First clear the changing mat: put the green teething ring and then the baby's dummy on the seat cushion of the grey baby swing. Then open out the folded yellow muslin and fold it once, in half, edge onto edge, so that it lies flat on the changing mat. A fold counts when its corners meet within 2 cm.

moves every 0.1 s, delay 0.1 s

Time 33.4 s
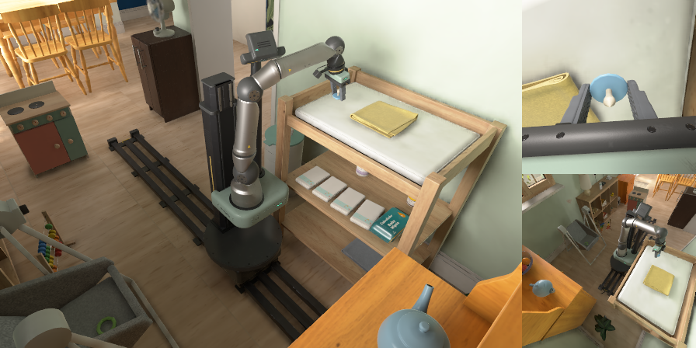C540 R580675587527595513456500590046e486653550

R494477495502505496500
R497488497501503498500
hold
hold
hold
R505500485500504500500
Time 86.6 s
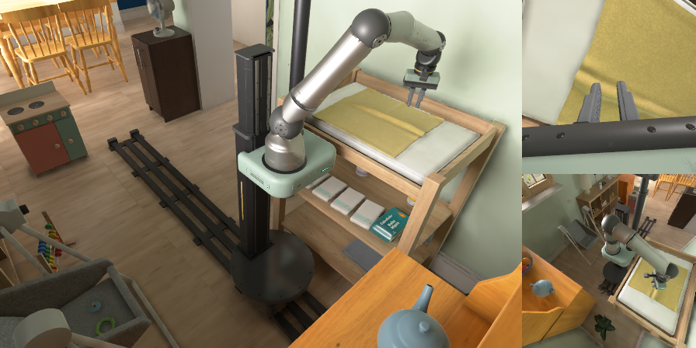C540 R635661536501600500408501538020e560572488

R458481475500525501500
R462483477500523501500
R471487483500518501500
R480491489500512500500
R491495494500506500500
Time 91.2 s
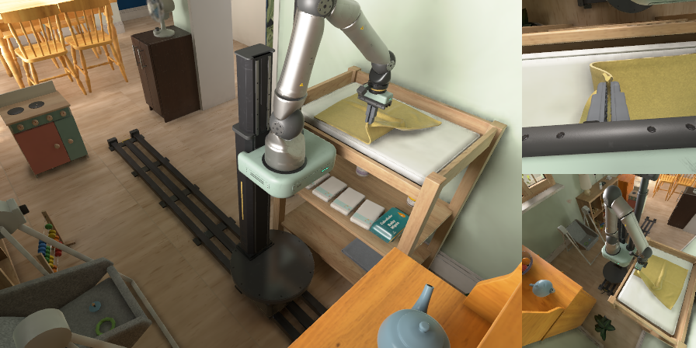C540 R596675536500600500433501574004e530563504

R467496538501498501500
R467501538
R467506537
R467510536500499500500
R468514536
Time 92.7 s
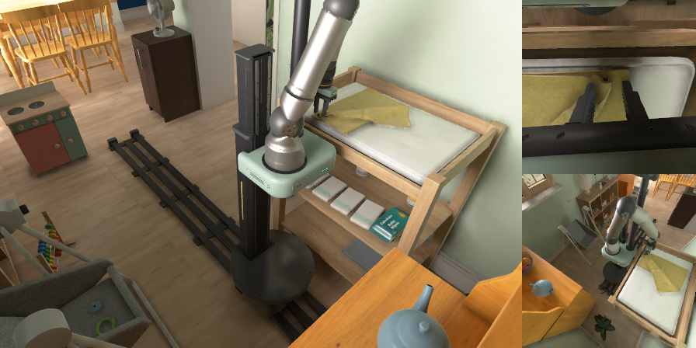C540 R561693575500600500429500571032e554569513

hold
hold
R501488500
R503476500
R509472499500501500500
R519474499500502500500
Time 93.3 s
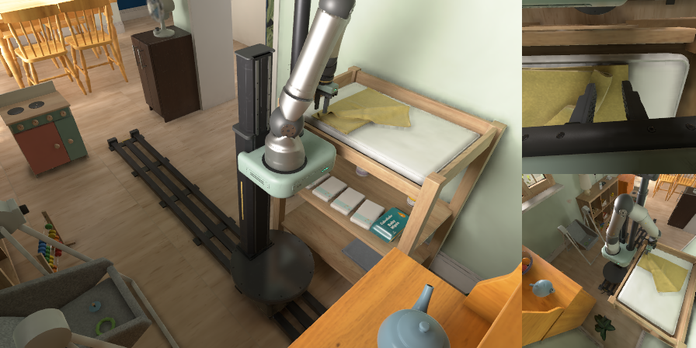C540 R562686575500600501429500571032e547566509

R533477498499504500500
R545480498499506500495
R552483497500506500500
R554484496500506500500
R554484497500506500500
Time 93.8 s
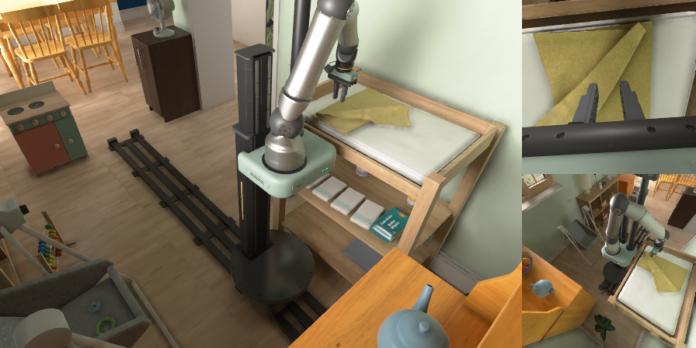C540 R585674574500600500436500577027e553568504

R554484498500507500493
R553483497500507500500e529513495
R554483497500506499500
R554484497500506499500
R553484498499506500500
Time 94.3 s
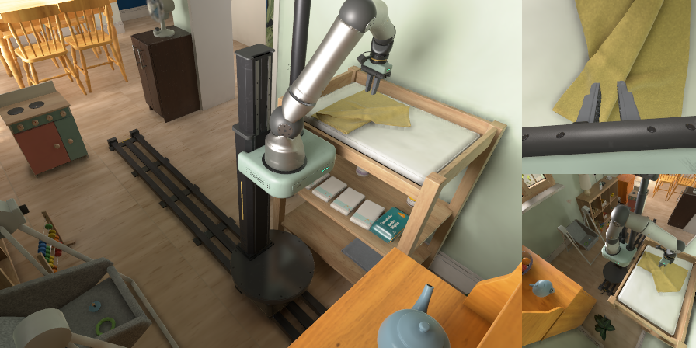C540 R615665572500600500446500584020e568575502

R551485497499506500500
R547486497500506499500
R536489498500505499500
R525493499
R512496500500501499500
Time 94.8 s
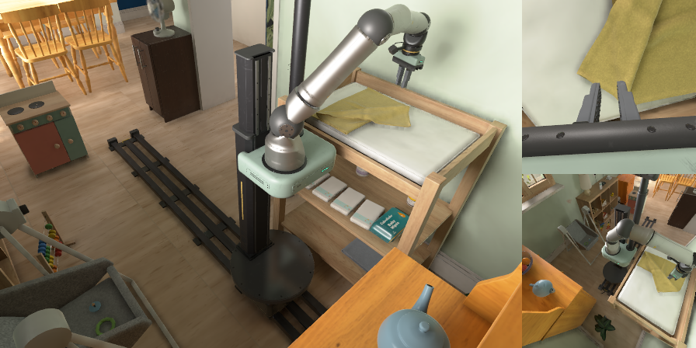C540 R640657571499600500455500590020e580584505

R503499500
hold
hold
R503511497500502500503
R506524493500504500500
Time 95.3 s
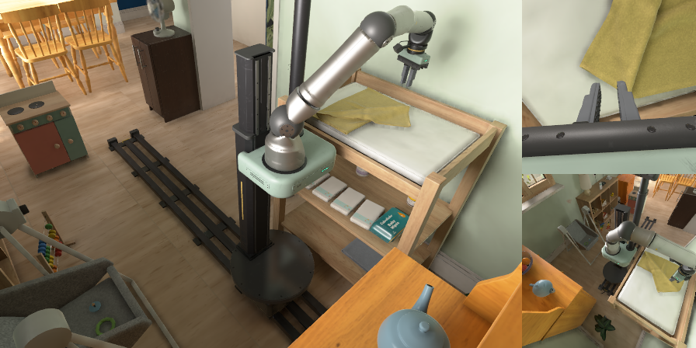C540 R642657570500600500456500590020e581584505

R510537490500506500500
R511545487501508500500e516514494
R512548487501508500500
R512545487500508500500
R508537492500506500500
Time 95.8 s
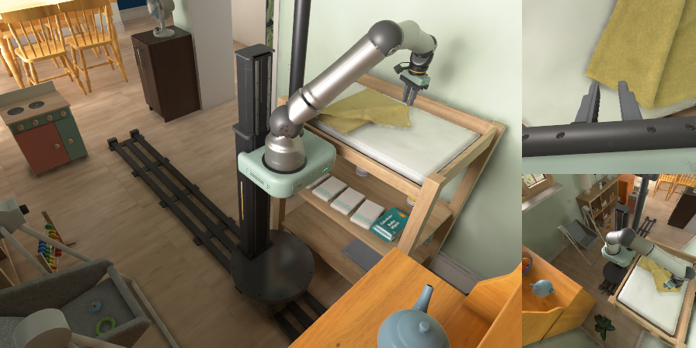C540 R647680564500600500469500595023e589591503

R506528494500504500500
R503520496
R501517499
R501515499
R501513499
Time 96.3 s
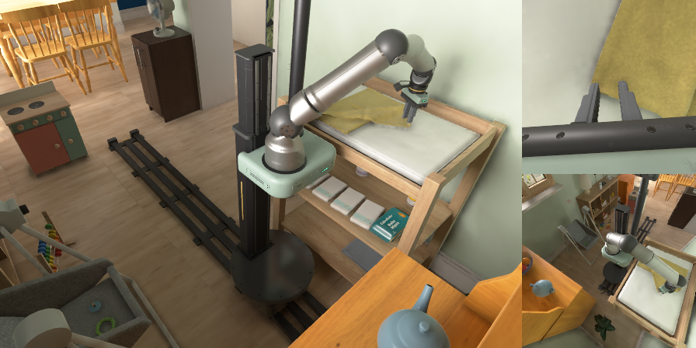C540 R650694562499600500474500596023e593596504

R501508500
R500503501500501500488
R499501500
R499501500500500500492
R499501500500500500494
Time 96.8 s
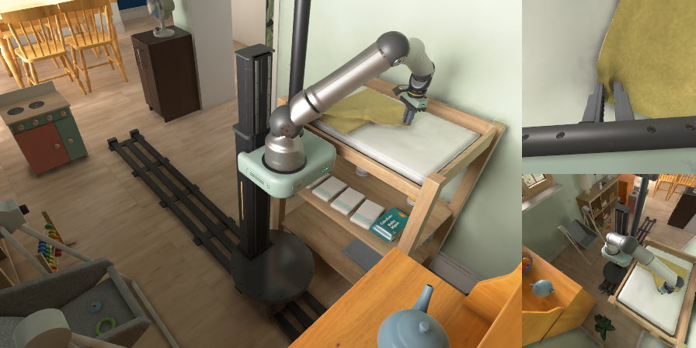C540 R650696561500600500474500597006e593597504

R500501500
hold
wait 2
R500500501500500500490
R499492504
R498484508
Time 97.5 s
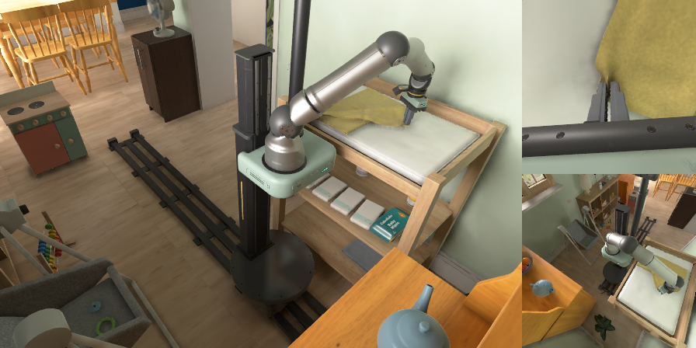C540 R650695562500600500475500597004e593596505

R497480509
R498482507
R499490504
hold
R500500500
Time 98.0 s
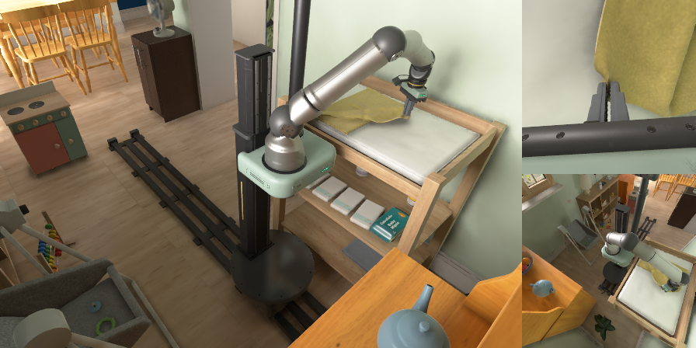C540 R649688565500600500474500597004e591594506

hold
R500499501
R497492510e500500502
R494485522
R491480532
R489477540500501500500
R487479544
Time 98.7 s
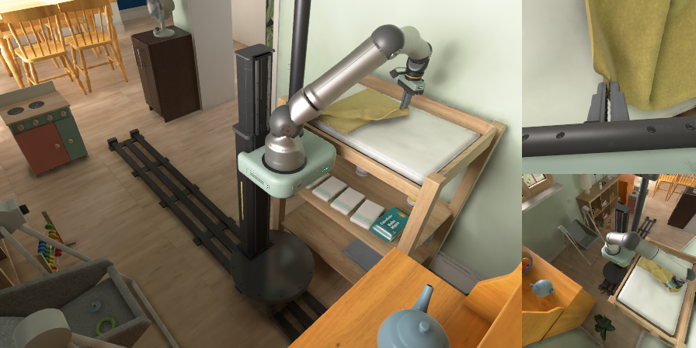C540 R646680576500600500475500597004e590593513

R487484546
R487490547500501500500
R487496548
R486502549
R486507548501501499500
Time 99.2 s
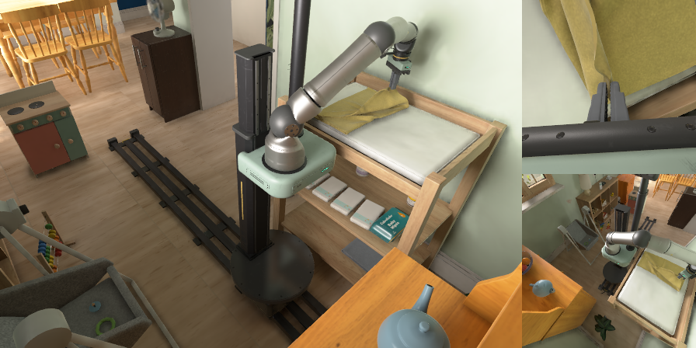C540 R638674603499600500476500597004e589599531

R487513546
R488519544500501500500e502527534
R490523538500501500500
R492524531
R493521523
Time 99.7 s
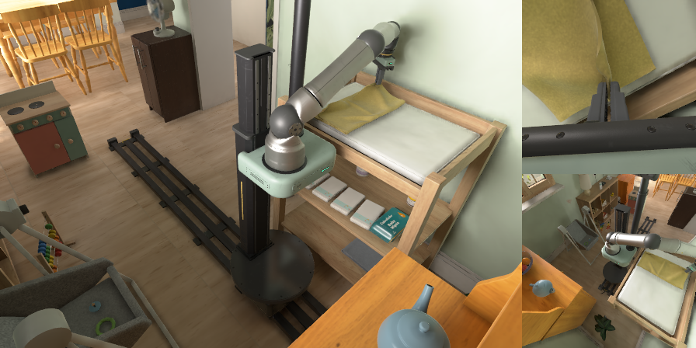C540 R632684626500600500478500598004e589612549

R496519517501501500500
R497517512
R497515510500501500528
R498508506
hold
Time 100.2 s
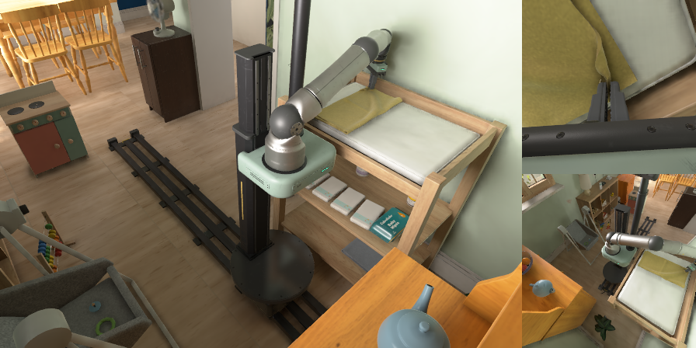C540 R630693634500600500479500598028e589619555

hold
hold
hold
hold
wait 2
R500488500
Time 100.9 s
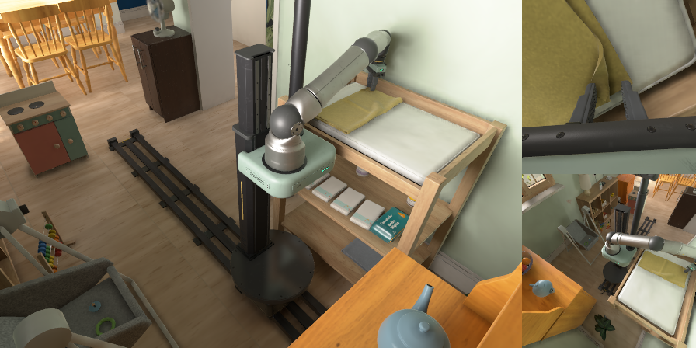C540 R630693635500600500479500598032e589619555

R499476499
R494471497500502500500
R489471494500506500508
R481468487500514500500
R472465481500522500509
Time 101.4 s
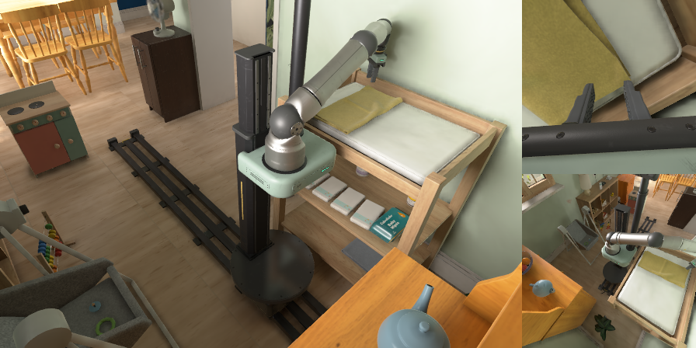C540 R625678631500600500491500600040e585607551

R466465478500526500500e481457474
R464465477500526500506
R464465477500526501500
R464465477499526501508
R465467478499525501500
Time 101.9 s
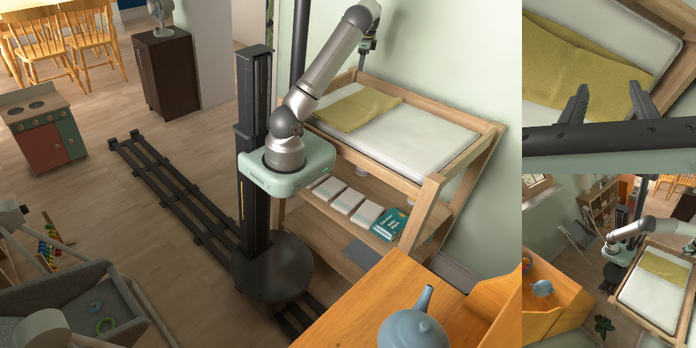C540 R605658619501600500540499592060e570584536

R468469479500524501500
R476476483500518501500
R484484489500512500500
R492492496499506500500
R497498499
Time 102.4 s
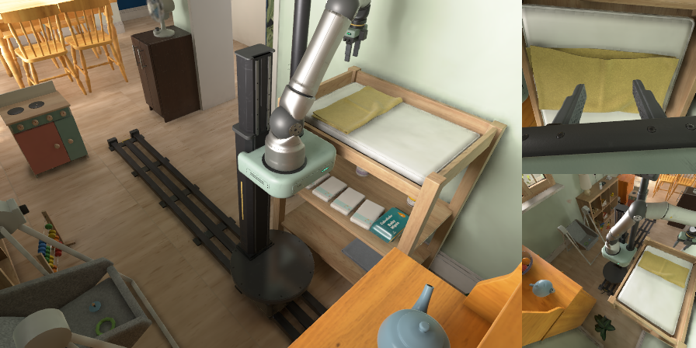C540 R593646611501600500565499576060e558574529

hold
hold
R493506494500501500496
R486514487500502500489
R479520479501503500500
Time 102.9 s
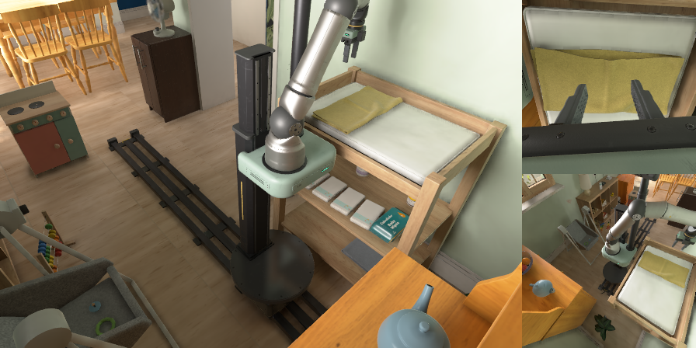C540 R590650608500600500566500575049e555573527

R474526474501504500492
R471529471500504500500
R470530471500503501492
R470530470500504501500
R471528472500504500500
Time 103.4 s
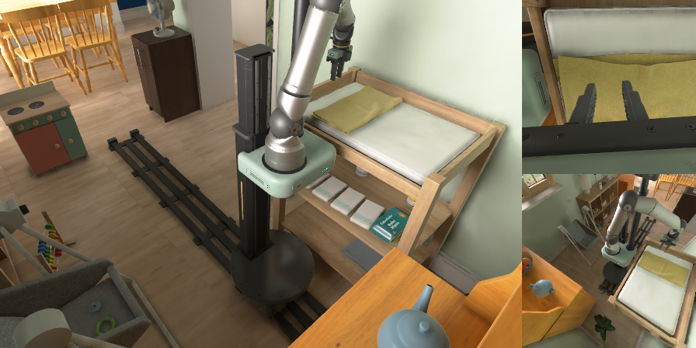C540 R574666592500600501572500570033e542566518

R482517483e492497492
R495505495e504500496
Re508501498
R495505496500501501490
R485516485500502501500
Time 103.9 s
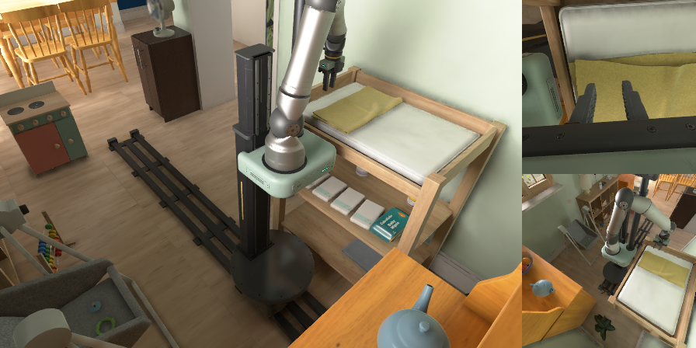C540 R568672587500600501573500568023e541565515

R479520479500503500500
R482517483
R489511490500501500500
R496505495
R499500499
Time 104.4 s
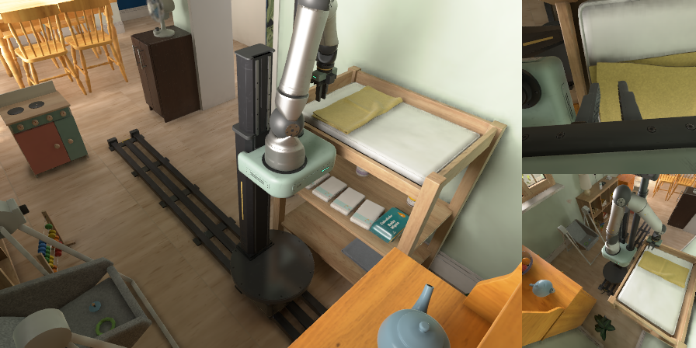C540 R561679580500600501575500566023e536564513

hold
hold
R497511499499500500500
R495521498e519505506
R496523498
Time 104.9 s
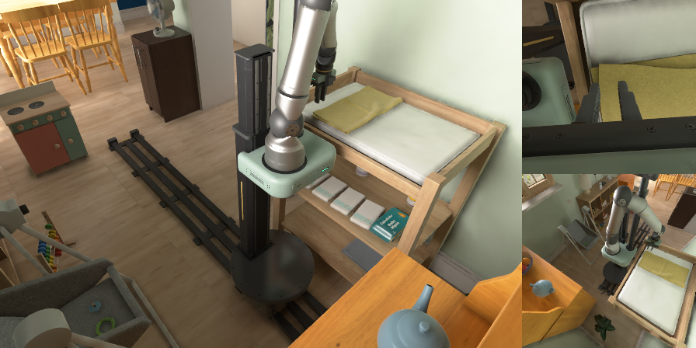C540 R560684580500600500575500566023e540565515

R496520498
R497518499
R499516500
R500514499
R500512499
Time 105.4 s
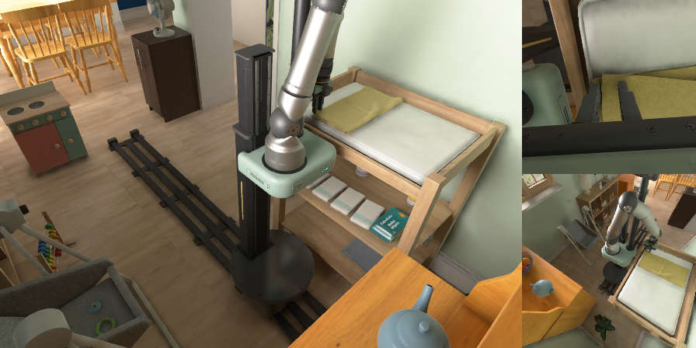C540 R559694579500600500575500566023e548568519

R500508500
R500503500500500500490
R500500500500500500490
R499500501500500500493
R500500501499500500494
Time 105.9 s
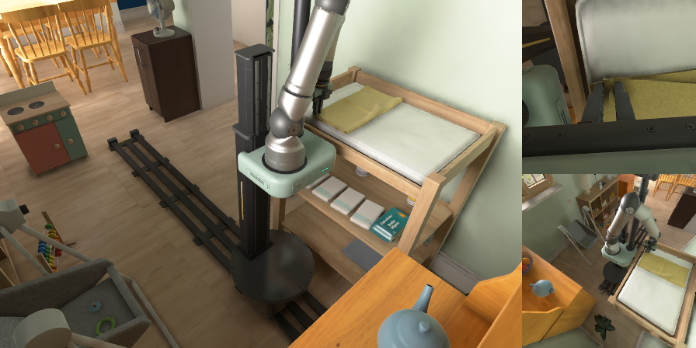C540 R558695579500600500575500566005e549569520

R501501499
R501501499500500500500
hold
hold
R500500500
R500494499
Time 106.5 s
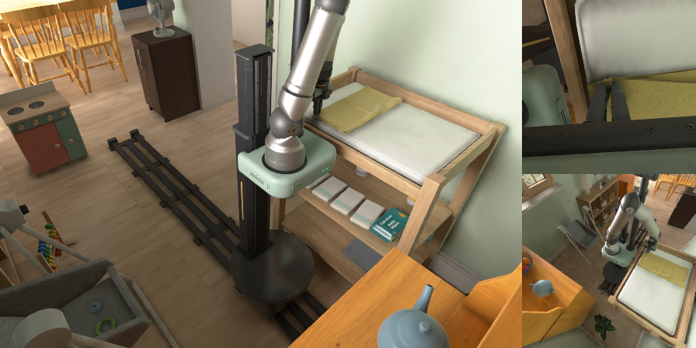C540 R559695579500600499575500566006e549569520

R500489499
R500488499
R500490499
R500494499
hold
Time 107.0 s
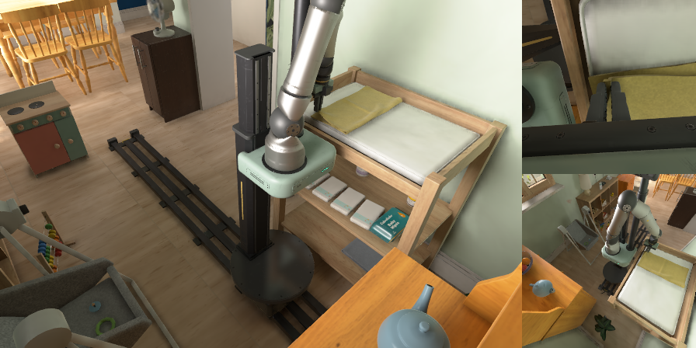C540 R559690578500600499575500566006e544567517

hold
R498504498
R497507496501500500500
R498508497
R499508499500500500524
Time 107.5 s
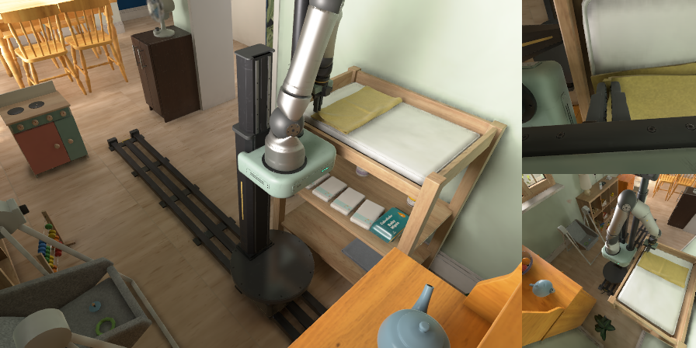C540 R558692577500600500575500566006e545567518

hold
R500500500
hold
hold
hold
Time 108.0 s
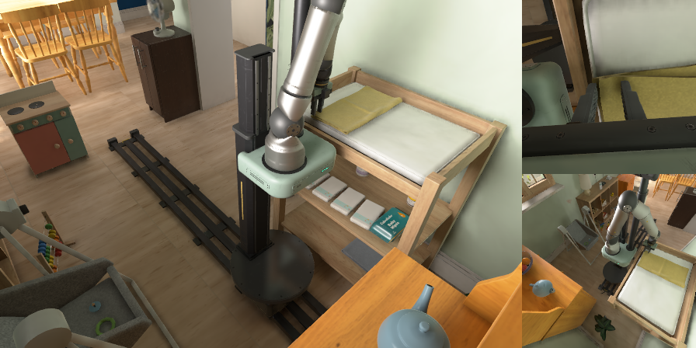C540 R558693577500600500575500566030e546567518

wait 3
R500489500
R501478501
R503473503
R507471508500499500508
R514468514500498500500
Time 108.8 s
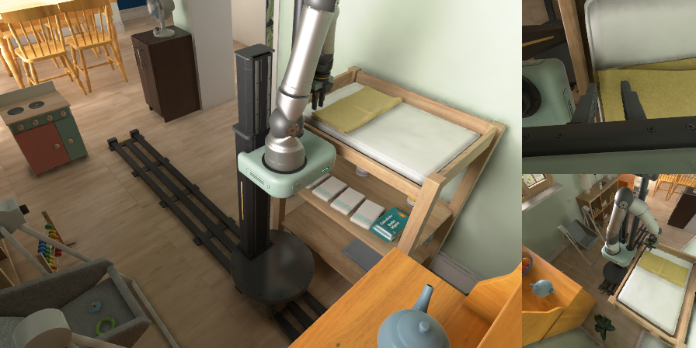C540 R559684578500600500575500566030e537564514

R521466520500497500507
R526465525500496500500
R527465527500496500507
R528464528500496500500
R528465528500496500508
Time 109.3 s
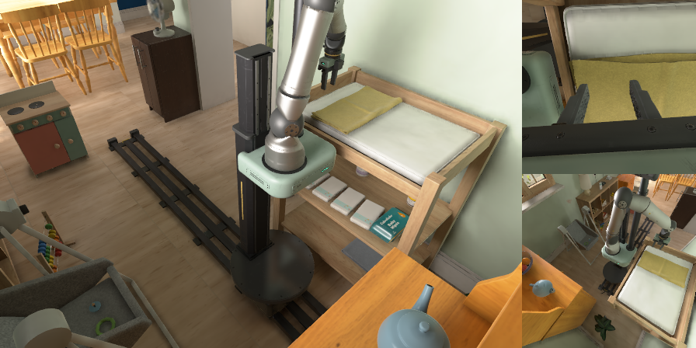C540 R572664591500600500571500571052e543566515

R527467526500496500500e527510510
R524470524500496500500
R519477519500497500500
R512485513
R506493506
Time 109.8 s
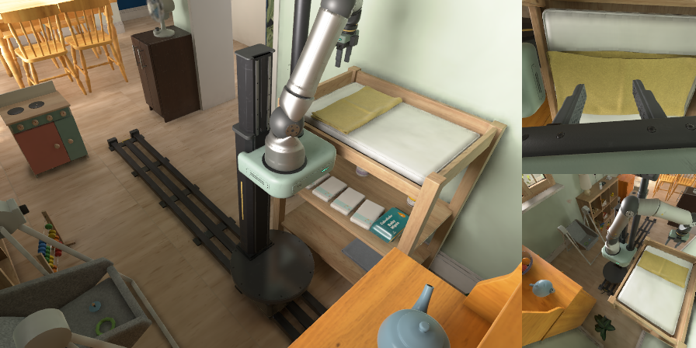C540 R584648603499600500566500575060e555571520

R502498502
hold
hold
hold
hold
